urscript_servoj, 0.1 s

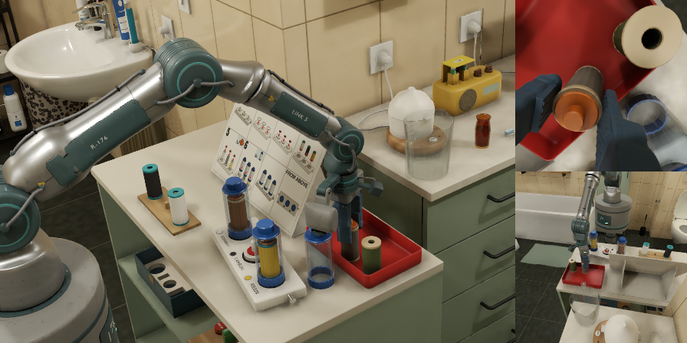R joints -15 61 72 0 47 -126, 687 182 858, 0 0 -100, -63 -78 0, 40. Torso joints 245. Base. Camera 394 -1164 1838, 7 86 -50, 99 -14 -10
servoj([-0.2693, 1.0632, 1.2496, 0.0045, 0.8239, -2.1943])
rq_move(141)
set_torso([0.245])
set_base([0.000, 0.000, 0.0000])

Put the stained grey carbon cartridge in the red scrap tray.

servoj([-0.2699, 1.0612, 1.2527, 0.0037, 0.8241, -2.1932])
rq_move(96)
